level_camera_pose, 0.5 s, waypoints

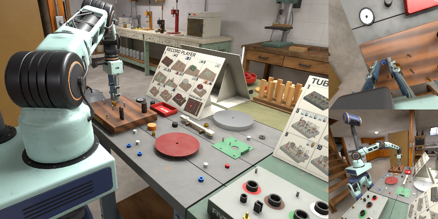R -242 421 1117, 0 100 0, 61 0 -79, 29. Base. Camera 487, 0 40 92, 100 0 0
R440605529500600500561500421029 B500500500

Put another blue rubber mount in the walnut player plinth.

R442585519
